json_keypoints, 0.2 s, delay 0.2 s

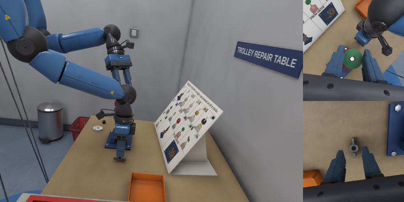R 508 -149 48, 0 0 -100, 17 98 0, 34. L 514 -35 273, 24 -52 -82, -90 -43 0, 37. Base. Camera 421 -837 499, 24 91 -33, 97 -22 12
{"right": {"points": [508.8, -149.0, 167.9, 503.5, -176.0, 48.0, 513.0, -122.5, 47.8]}, "left": {"points": [484.8, 27.4, 372.0, 487.9, -46.7, 273.5, 539.4, -22.5, 273.3]}, "base": [0.0, 0.0, 0.000]}

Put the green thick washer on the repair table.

{"right": {"points": [505.1, -156.2, 197.1, 478.9, -181.8, 74.3, 521.6, -102.5, 81.9]}, "left": {"points": [429.7, 56.8, 369.2, 437.5, -15.2, 270.7, 480.0, 4.7, 270.7]}}
